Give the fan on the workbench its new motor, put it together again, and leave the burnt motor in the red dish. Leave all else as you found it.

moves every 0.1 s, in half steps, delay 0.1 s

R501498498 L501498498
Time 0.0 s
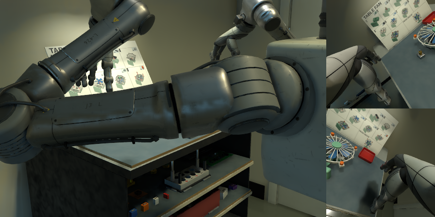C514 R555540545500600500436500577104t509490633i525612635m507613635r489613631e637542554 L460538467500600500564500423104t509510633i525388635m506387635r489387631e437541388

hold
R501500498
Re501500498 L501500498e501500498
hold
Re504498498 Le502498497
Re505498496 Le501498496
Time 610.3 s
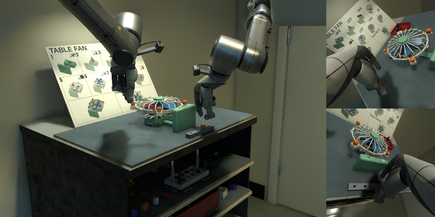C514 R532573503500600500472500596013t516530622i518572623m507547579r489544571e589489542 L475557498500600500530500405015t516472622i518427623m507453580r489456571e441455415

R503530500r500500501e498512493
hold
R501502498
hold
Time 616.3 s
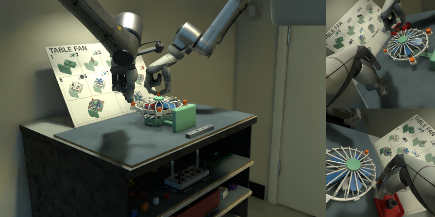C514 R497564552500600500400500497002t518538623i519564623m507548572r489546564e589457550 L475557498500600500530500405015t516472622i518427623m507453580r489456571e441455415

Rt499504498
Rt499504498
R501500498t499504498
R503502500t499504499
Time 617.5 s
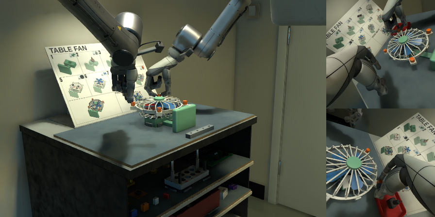C514 R497566552500600500400500497002t518538623i519564624m507548572r489546564e590459550 L475557498500600500530500405015t516472622i518427623m507453580r489456571e441455415

Rt499504499
R501500498t499507498i501493497
R501502498t499510497i501490495m500500499r500500499
Rt499510496m500500498r500501498
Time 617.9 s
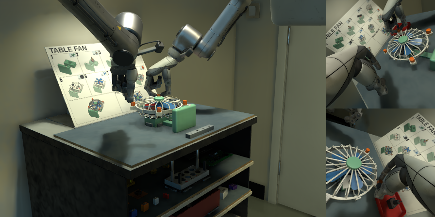C514 R497566552500600500400500497001t518538622i519564624m507548572r489546564e590459550 L475557498500600500530500405015t516472622i518427623m507453580r489456571e441455415

R504502498t499510496i502490495m500501497r500501497
R504504498t499510496
R501506498t499510497
R501504498t499510497
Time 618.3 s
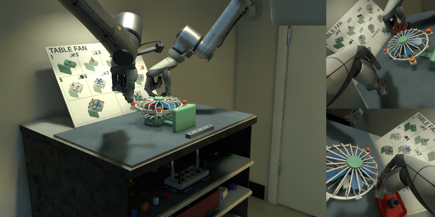C514 R497567552500600500400500497001t518539622i519563623m507549569r489547561e590460550 L475557498500600500530500405015t516472622i518427623m507453580r489456571e441455415

Rt499510497m500500499
Rt499510497
Rt499510497
Rt499510497
Rt500505498i501495498 L501490498
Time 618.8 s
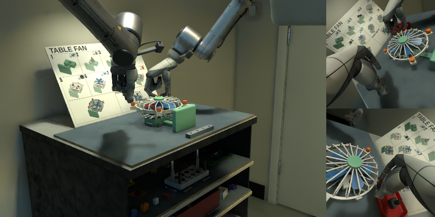C514 R497567552500600500400500497001t518539622i519563623m507549568r489547561e589460549 L475557498500600500530500405015t516472622i518427623m507453580r489456571e441455415

Rt500500499i500499500 L501474498
R503502500500498500500t500499500i500501500 L493470492500490500500
L479478484500476500500
Rt500499500i500501500 L461490472500466500500
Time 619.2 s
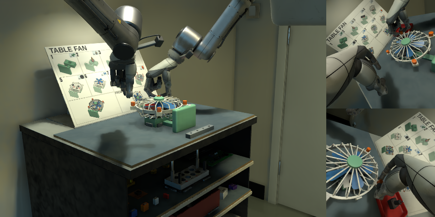C514 R497567552500600500400500496003t518537622i519564623m507549568r489547561e589460549 L475553498500600500532500405015t516472622i518427623m507453580r489456571e440452413

Ri500501500 L445496463500460500500e492496474
R502488497500502500500t499495500i499505500m500500501r500500501 L439498461500458500500e496492476
R502470497t499492500i499509500m500499506r500498505 L444496464499462502500
R504452501500504500500r500499506 L461498472499472502500
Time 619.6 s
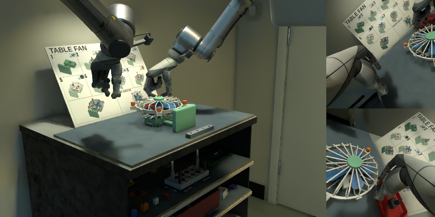C514 R497566552500600500400500497008t517534622i519568623m507549568r489546561e590460549 L462552490501600501560500420015t516472622i518427623m507453580r489456571e439451407

R510440503500512500500i499503500m499500506r500499506 L484498485
R530442513500524500500m499500506r500499505
R564452532500534500500m500499506r500498504
R593468547500542500500r500499503e583476521
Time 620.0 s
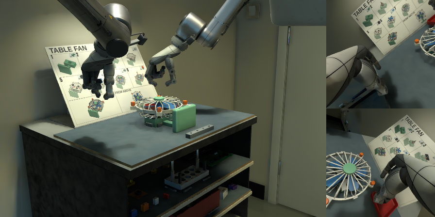C514 R501555554500600500400500510016t516529622i517573623m506548577r489544569e594450551 L458552488501600500567500426015t516472622i518427623m507453580r489456571e438451405

R608484553500546500500m500500502
R610496554498546499500
R608500553498544499500
R591500545500542500500
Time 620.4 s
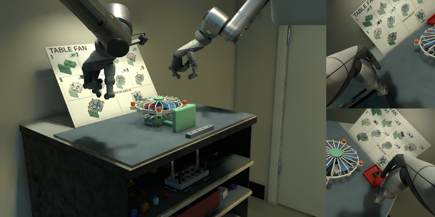C514 R524552565500600500409500542015t516529622i518573623m507547580r489544571e615447555 L458552488500600500567500426015t516472622i518427623m507453580r489456571e438451405

R570500534500536500500e546500500
R543500520501524498500e523496500
R517498508501510498500e503502500
Re494498501
